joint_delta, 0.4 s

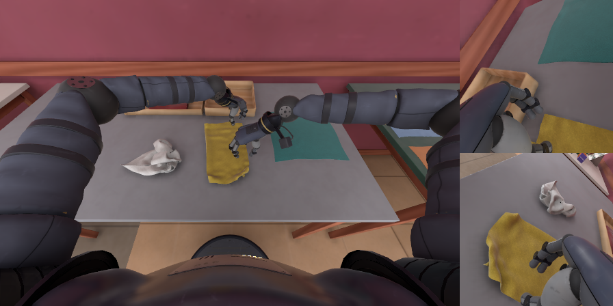R joints 97 40 -112 107 114 -38 -38, 456 -54 52, 0 2 -100, 0 100 2, 37, tips 15 21 124, 23 73 125, 6 73 125, -10 40 66, -21 40 59. L joints 92 14 -107 72 83 -39 23, 642 -34 52, 0 0 -100, -74 67 0, 40, tips 15 -19 124, 24 -74 126, 7 -74 126, -10 -40 66, -21 -39 59. Torso joints 621. Base. Head 0 54. Camera 123 0 522, 58 0 -81, 0 -100 0

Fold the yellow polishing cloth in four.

R481498497493489510492499t500500500r500500500l500500500 L484493498486491510498499t500499500m500500500r500500500l501500500 B500500500
